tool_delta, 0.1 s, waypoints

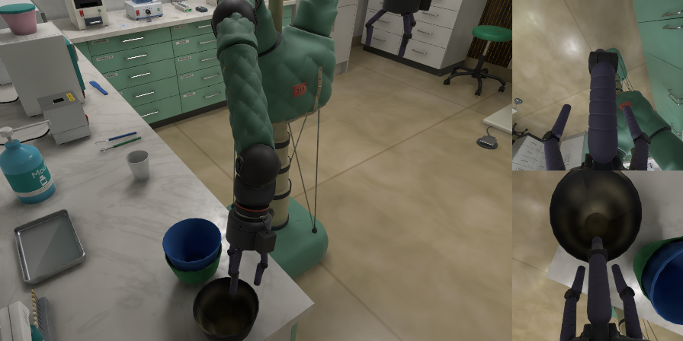R -31 598 415, -14 94 -31, -98 -17 -7, 54. L 341 294 883, 0 100 0, -81 0 -58, 102. Camera 682, 0 61 79, 100 0 0

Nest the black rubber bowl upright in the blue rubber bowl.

R501501506500500500500 L500500500500500500500
